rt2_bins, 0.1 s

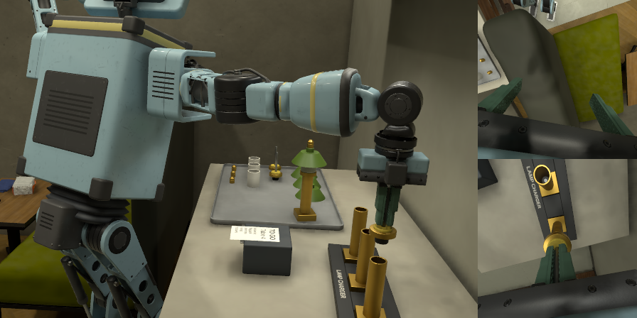R -130 -832 1048, 0 1 -100, 45 -89 0, 7. L 353 249 1213, 0 0 -100, 0 100 0, 110. Base. Camera -955 -1035 1382, 81 51 -28, 54 -84 4

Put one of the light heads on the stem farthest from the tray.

0 127 128 128 127 128 127 255 128 128 128 128 128 128 0 128 128 128
